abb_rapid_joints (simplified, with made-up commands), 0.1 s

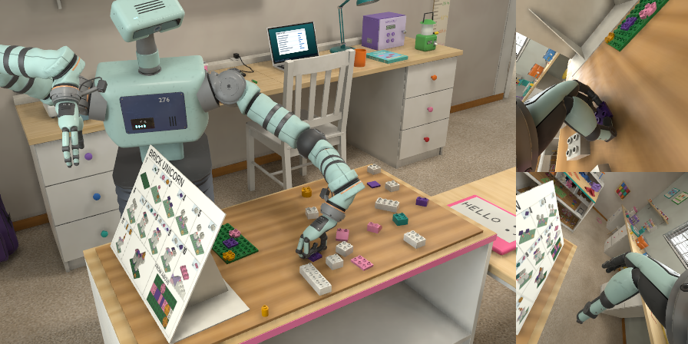R joints 135 74 -96 116 -118 86 -132, 515 -152 332, 3 0 -100, 100 0 3, 81, tips 13 -10 103, 18 89 104, 3 89 105. L joints 41 55 -12 68 116 -91 -37, 568 380 8, 1 -2 -100, -46 89 -2, 15, tips 14 -20 91, 14 -59 92, 5 -37 62. Torso joints 172. Base. Camera 1622 111 797, -89 12 -45, 15 99 -4
T_ROB_R: MoveAbsJ [135.2,73.8,-95.6,116.4,-118.4,85.8,-131.8], v10, fine, tool0;
T_ROB_R: g_MoveTo 80.6;
T_ROB_R: Set_thumb [12.6,-10.3,103.3];
T_ROB_R: Set_index [17.8,89.0,104.3];
T_ROB_R: Set_middle [3.4,89.5,105.3];
T_ROB_L: MoveAbsJ [41.2,54.5,-12.5,68.2,116.2,-90.7,-37.3], v10, fine, tool0;
T_ROB_L: g_MoveTo 15.5;
T_ROB_L: Set_thumb [13.9,-19.8,90.8];
T_ROB_L: Set_index [14.2,-58.9,91.7];
T_ROB_L: Set_middle [5.2,-36.8,62.2];
Set_torso [172.4];
Set_base [0.0,0.0,0.0];

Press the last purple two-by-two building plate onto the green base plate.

T_ROB_R: Set_thumb [12.6,-10.2,103.3];
T_ROB_L: MoveAbsJ [41.2,54.5,-12.5,68.1,116.2,-90.7,-37.4], v10, fine, tool0;
T_ROB_L: g_MoveTo 11.4;
T_ROB_L: Set_thumb [13.9,-21.5,89.9];
T_ROB_L: Set_index [15.0,-53.5,90.1];
T_ROB_L: Set_middle [5.2,-36.8,59.7];
Set_base [0.1,0.0,0.0];
